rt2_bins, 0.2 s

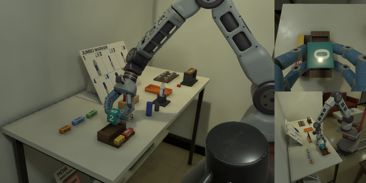R 880 -30 91, 29 54 -79, 90 -45 2, 40, tips 18 -28 146, 18 28 146, -18 29 146, -18 -28 146. Base. Camera 780 825 536, 2 -93 -37, -100 -4 5

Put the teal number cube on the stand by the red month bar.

0 127 124 121 130 129 126 204 128 129 128 128 127 128 128 128 128 128 128 128 128 128 128
